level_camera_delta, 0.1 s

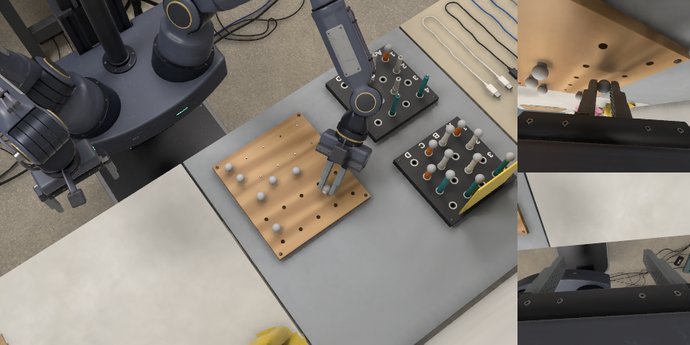R -381 1003 411, 0 100 0, -83 0 -56, 110. L 99 1218 495, -35 71 -61, 86 -2 -52, 18. Base. Camera 2063, -4 92 40, 100 5 0

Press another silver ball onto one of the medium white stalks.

R500500500500500500500 L499498499506508490482 B500500500
